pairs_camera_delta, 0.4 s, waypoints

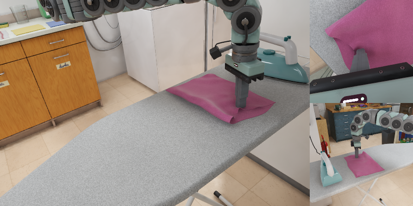R 258 0 712, 13 85 52, -30 -47 83, 0. Base. Camera 1302, -10 -84 -54

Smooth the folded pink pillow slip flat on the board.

position x=-19 y=-64 z=-40 rotation rx=+0.7 ry=-0.8 rz=+1.1 grip=+40 | base forward=+0 left=+0 turn_left=+0.0
